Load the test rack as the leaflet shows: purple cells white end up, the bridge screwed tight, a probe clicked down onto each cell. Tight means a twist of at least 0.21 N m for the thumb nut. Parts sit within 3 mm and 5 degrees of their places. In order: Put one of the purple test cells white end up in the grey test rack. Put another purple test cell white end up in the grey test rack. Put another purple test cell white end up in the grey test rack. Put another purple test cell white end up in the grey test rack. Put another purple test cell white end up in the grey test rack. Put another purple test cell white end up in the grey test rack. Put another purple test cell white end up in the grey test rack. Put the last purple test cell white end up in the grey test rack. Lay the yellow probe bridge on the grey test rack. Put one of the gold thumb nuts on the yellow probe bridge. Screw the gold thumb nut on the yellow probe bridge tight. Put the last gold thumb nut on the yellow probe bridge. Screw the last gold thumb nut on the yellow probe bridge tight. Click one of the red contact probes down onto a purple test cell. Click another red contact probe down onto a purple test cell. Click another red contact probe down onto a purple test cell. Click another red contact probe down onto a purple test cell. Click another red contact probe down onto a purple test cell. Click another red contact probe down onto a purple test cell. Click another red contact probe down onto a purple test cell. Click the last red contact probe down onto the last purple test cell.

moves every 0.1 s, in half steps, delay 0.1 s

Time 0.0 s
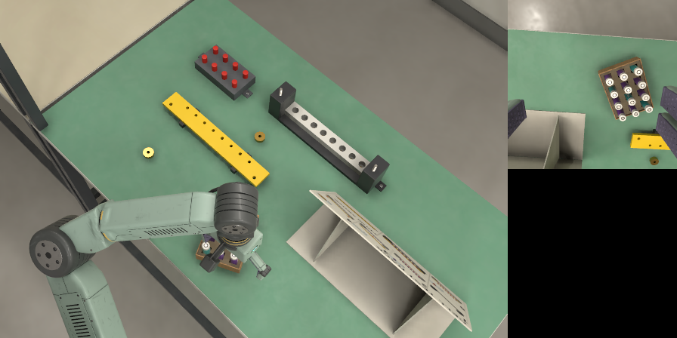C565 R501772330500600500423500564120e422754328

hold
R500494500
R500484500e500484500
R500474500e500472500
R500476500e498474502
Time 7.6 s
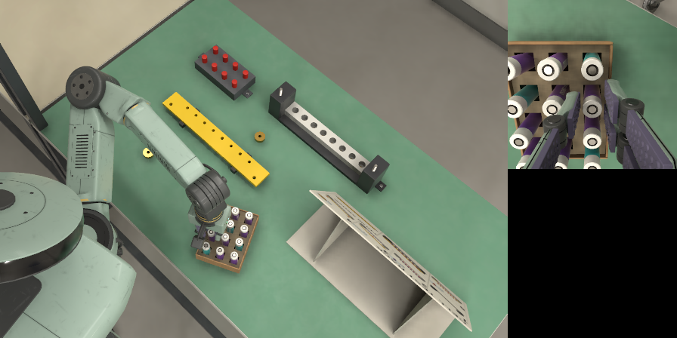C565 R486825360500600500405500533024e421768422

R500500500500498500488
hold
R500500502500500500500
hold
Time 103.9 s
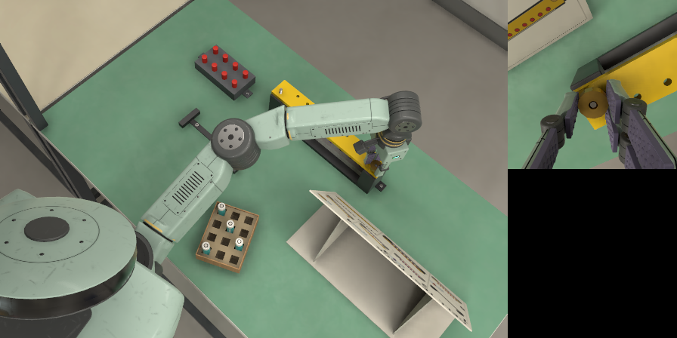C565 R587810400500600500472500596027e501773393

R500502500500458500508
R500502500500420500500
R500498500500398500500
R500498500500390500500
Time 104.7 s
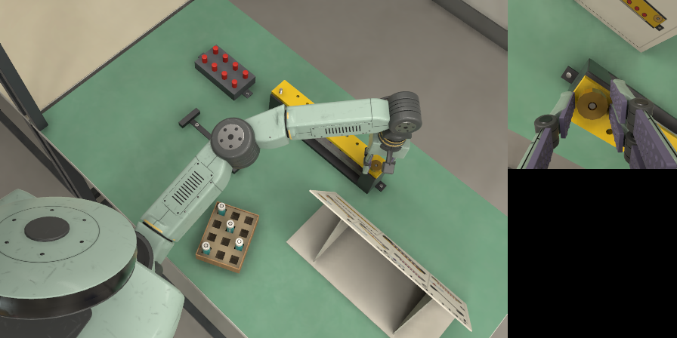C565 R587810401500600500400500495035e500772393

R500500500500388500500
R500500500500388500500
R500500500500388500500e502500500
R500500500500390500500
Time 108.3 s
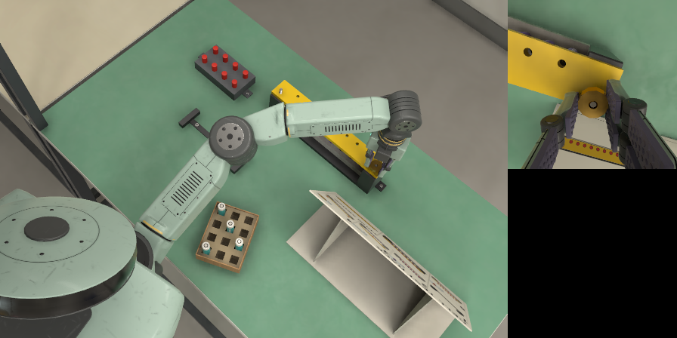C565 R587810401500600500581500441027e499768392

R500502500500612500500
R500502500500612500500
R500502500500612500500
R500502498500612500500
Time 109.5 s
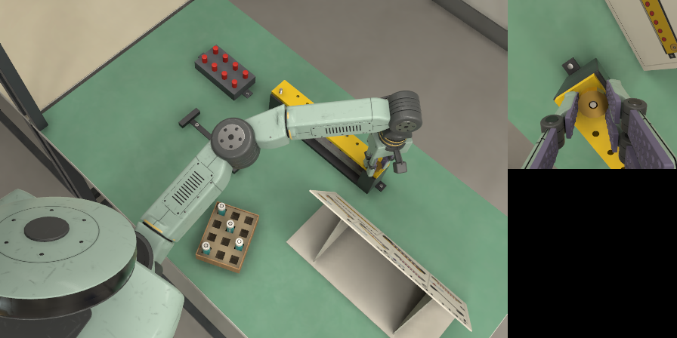C565 R588810401500600500400500499027e501772393

R498504500500612500500
R498504500500612500500
R500504500500610500500
R500504500500610500500
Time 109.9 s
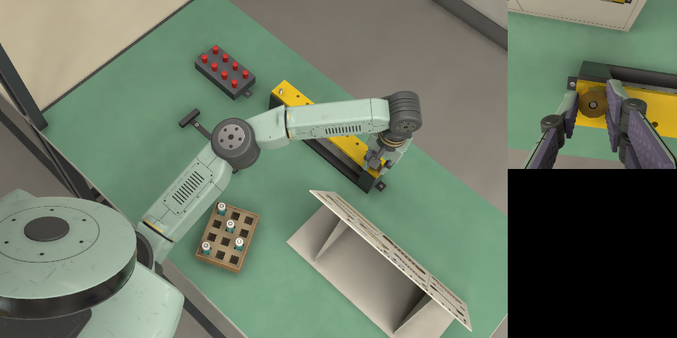C565 R588810400500600500432500573027e501773393

R500504500500598500500
R500504502500560500500
R500504502500522500500
hold
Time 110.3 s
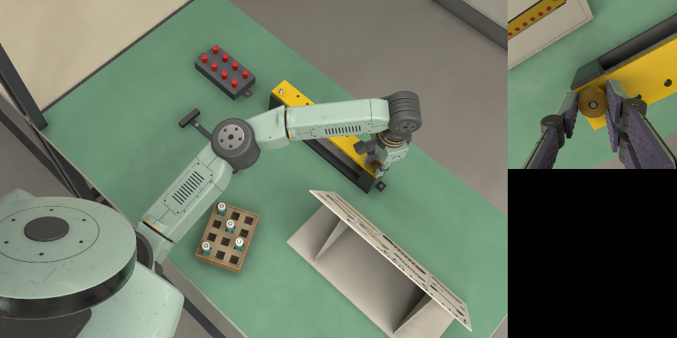C565 R587810400500600500473500596027e501773393

hold
R500504500500458500510
R500504500500416500508
R500504500500394500500
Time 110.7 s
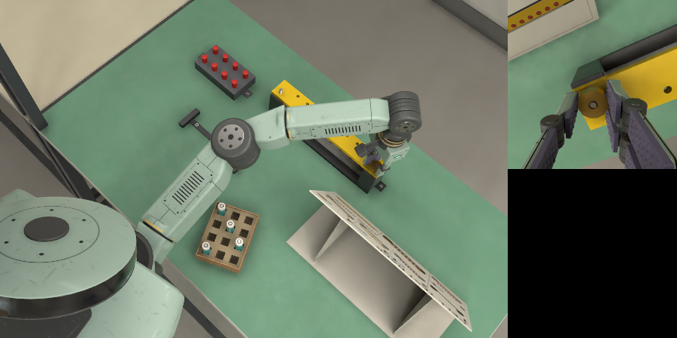C565 R587811400500600500445500584032e500773393

R502500500500390500500
R502498500500388500500
R500498500500388500500
R500500502500390500500
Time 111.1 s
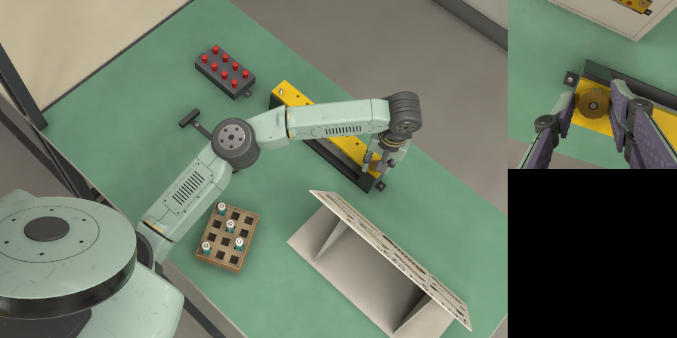C565 R588811401500600500402500517035e501772393

R500500502500386500500e500502500
R500500500500388500500
R500500500500390500500
R500498500500388500500
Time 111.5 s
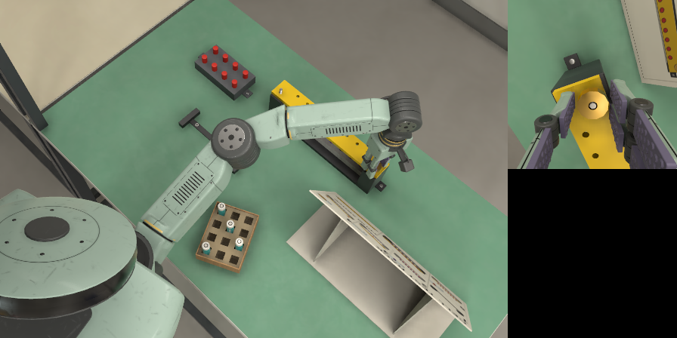C565 R588811401500600500421500438035e501772393

R500500500500388500500
R500502500500390500500
R500500500500386500500
R500500500500390500500
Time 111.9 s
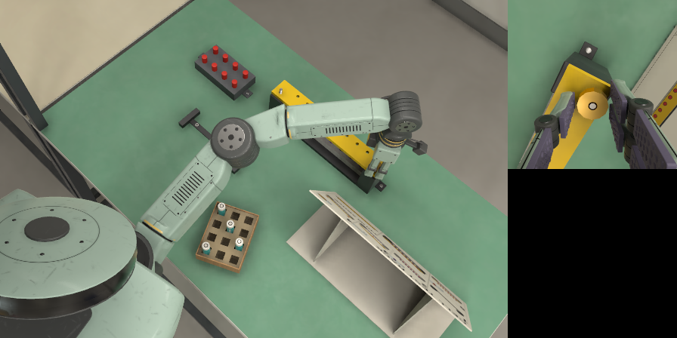C565 R588811401500600500493500400035e500771392

R498500500500388500500
R498500500500390500500
R500498500500388500500
R500500500500388500500
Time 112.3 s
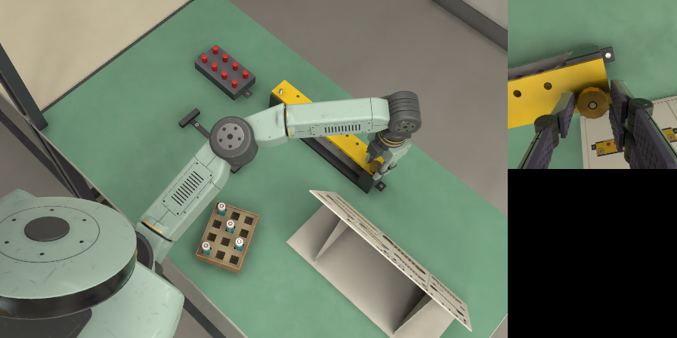C565 R587810401500600500569500428035e500769392

R500500500500388500500
R500500500500388500500
R500500500500390500500
R500500500500388502500
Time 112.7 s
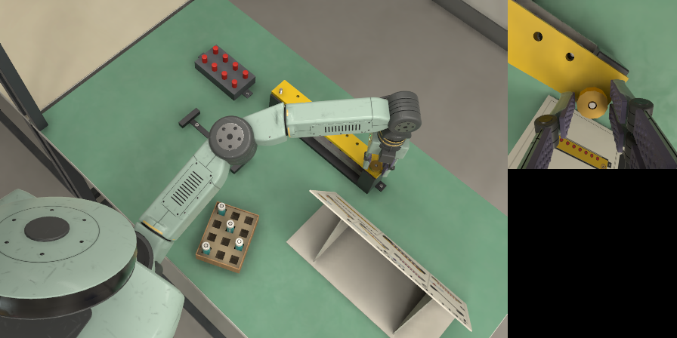C565 R587811401500600500600500503035e499767392

R500500500500388500500
R500500500500386500500
R500500500500388500500
R500500498500392500500
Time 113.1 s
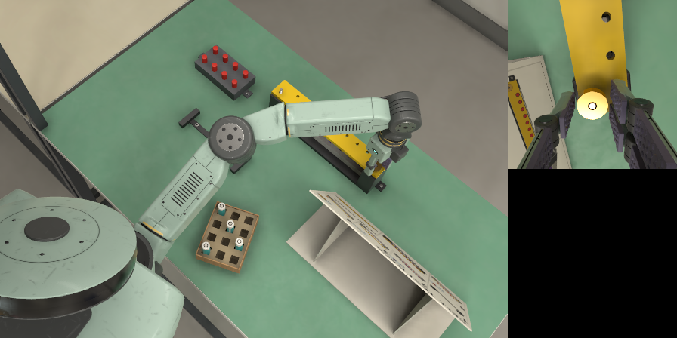C565 R587810401500600500565500576035e499765391

R500500500500404500500
R500500500500442500500e500502502
R500500500500478500500
hold
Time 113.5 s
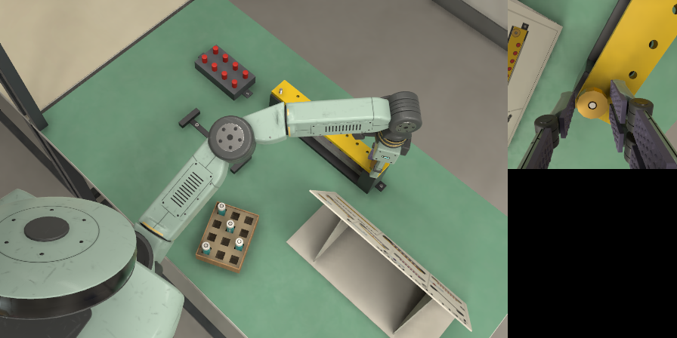C565 R587811401500600500524500597035e499765391

hold
R500500500500542500465
R500500500500584500500
R500500502500606500500
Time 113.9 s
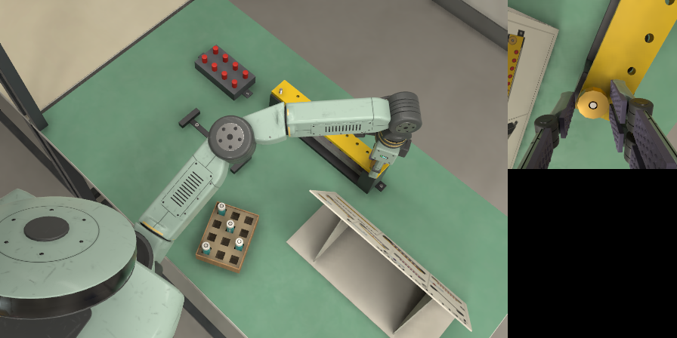C565 R587811401500600500552500585031e499766391

R500500502500610500500
R500500500500612500500
R500500498500612500500
R500500498500614500500
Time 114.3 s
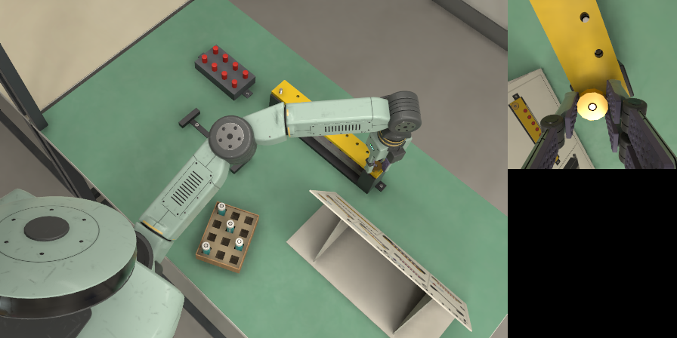C565 R587811401500600500598500520027e499768392

R500498498500614500500
R498498498500612500500
R498498498500610500500
R498498500500612500500
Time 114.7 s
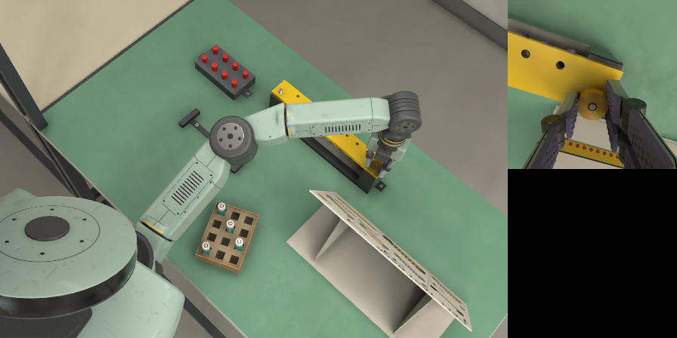C565 R588811401500600500581500441027e500769392

R498498500500614500500
R498498500500612500500
R498498500500614500500
R498498500500612500500
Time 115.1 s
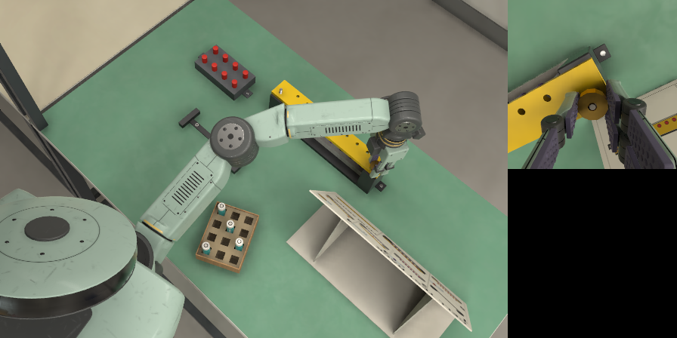C565 R588811401500600500509500400027e500771393

R498498500500610500500
R498498502500612500500
R498498502500612500500
R498498502500614500500
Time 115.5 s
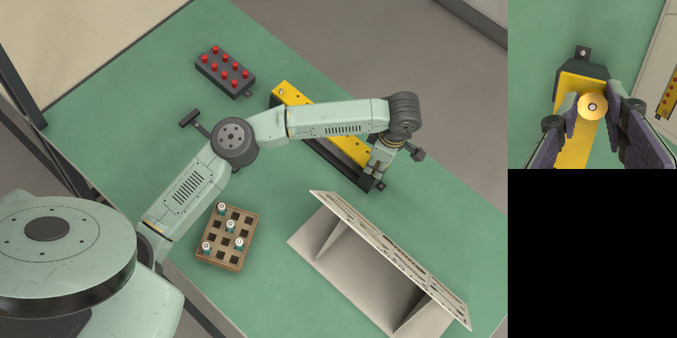C565 R588811401500600500433500426027e500772393

R498498502500612500500
R500498502500612500500
R500498502500612500500
R500498502500612500500
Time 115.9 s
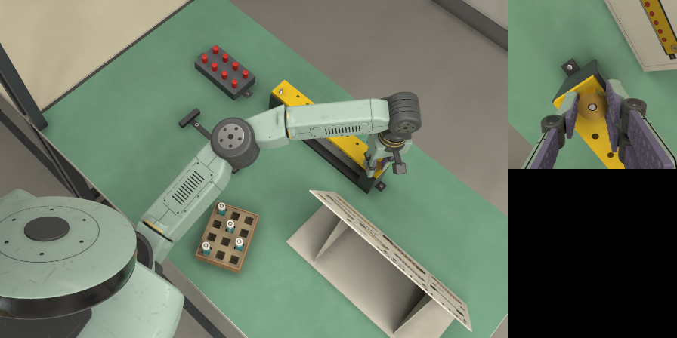C565 R587811400500600500400500500027e500773393

R499498504500612500500
R500498502500612500500
R500498502500610500500
R502498502500606500500
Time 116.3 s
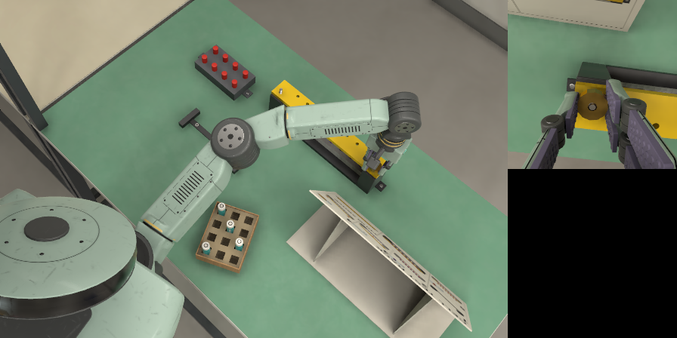C565 R587811400500600500432500574027e500773393

R502498502500598500500
R502498502500560500500
R502498502500520500500
hold
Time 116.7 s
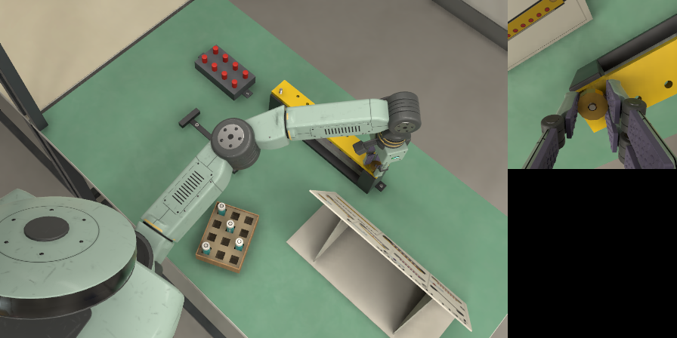C565 R587811401500600500473500596027e501774393

hold
R502498500500458500510
R502498500500416500508
R502496500500394500500
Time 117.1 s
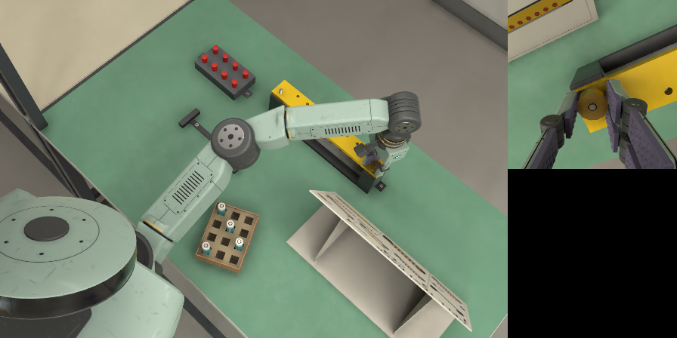C565 R587811401500600500446500584033e501773393

R500500500500390500500
R500500500500388500500
R500500500500386500500
R500500500500388500500
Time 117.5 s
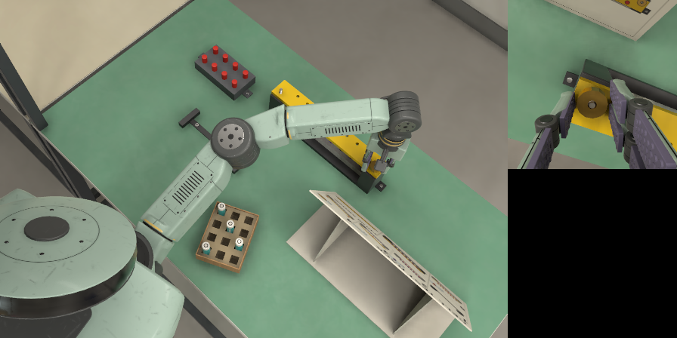C565 R587810401500600500402500517035e500772393

R500500502500388500500
R500500502500390500500
R500500500500388500500e502504500
R500500500500388500500
